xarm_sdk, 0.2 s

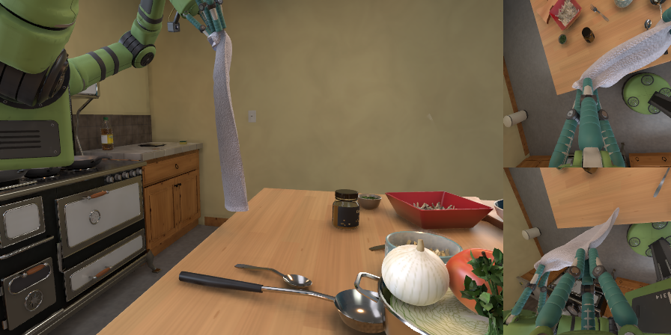R 402 -104 456, 43 21 -88, -32 -88 -36, 8. L 459 25 461, 48 -33 -81, -63 -78 -5, 7. Camera 122 -745 271, 48 86 -15, 87 -49 0
right.set_servo_cartesian([401.7, -103.7, 456.2, -157.5, -18.0, -27.3])
right.set_gripper_position(64)
left.set_servo_cartesian([459.1, 24.8, 460.8, -176.2, -35.8, -41.2])
left.set_gripper_position(62)

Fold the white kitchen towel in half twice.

right.set_servo_cartesian([356.5, -73.8, 448.2, -148.3, -11.2, -41.7])
right.set_gripper_position(36)
left.set_servo_cartesian([444.5, 39.8, 453.8, -164.7, -32.7, -58.8])
left.set_gripper_position(34)
